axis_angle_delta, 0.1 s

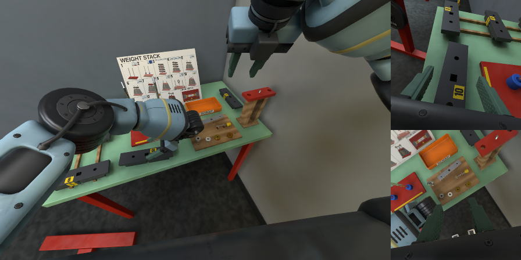R 506 -162 374, 42 -6 -91, -14 -99 0, 43. L 518 137 71, -7 85 -53, 100 8 0, 74. Base. Head -7 49. Camera 202 -10 518, 66 -8 -75, -12 -99 0

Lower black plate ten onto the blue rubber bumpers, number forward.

right position: 0.0 0.0 0.0
left position: 0.0 0.8 -2.5; rotation: -0.60 -0.12 -0.79 0.1
base: 0.0 0.0 0.0
